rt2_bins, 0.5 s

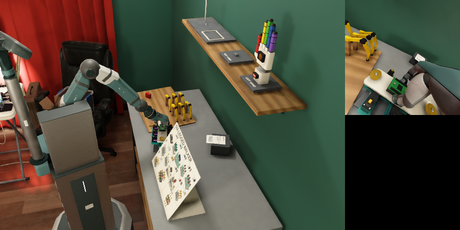R -54 -546 113, 19 -13 -97, -51 -86 1, 21, tips 15 21 124, 15 71 125, 6 45 64. Base. Camera -1373 131 1258, 71 -40 -58, -49 -87 0

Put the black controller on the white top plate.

0 128 129 124 127 128 128 200 128 116 130 127 139 130 128 128 128 128 128 128
